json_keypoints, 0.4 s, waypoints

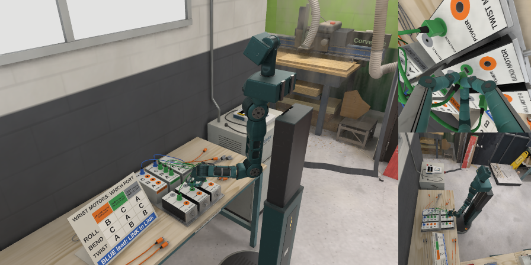R 382 117 128, 42 -3 -90, -41 88 -22, 10, tips 0 -20 152, 0 0 149, -17 10 152. Base. Camera -559 1183 1252, 56 -67 -48, -78 -63 -2
{"arm": {"points": [330.7, 120.6, 237.0, 387.7, 103.7, 131.7, 375.5, 129.8, 125.1], "thumb": [0.0, -19.7, 152.4], "index": [-0.4, -0.2, 148.8], "middle": [-16.6, 9.6, 152.3]}, "base": [0.0, 0.0, 0.000]}

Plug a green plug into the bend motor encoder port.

{"arm": {"points": [330.6, 120.7, 232.9, 385.8, 107.9, 126.7, 377.5, 125.6, 122.1], "thumb": [0.0, -3.5, 145.0], "index": [-13.3, -7.6, 138.6], "middle": [3.5, -2.5, 141.0]}, "base": [-0.1, 0.0, 0.000]}
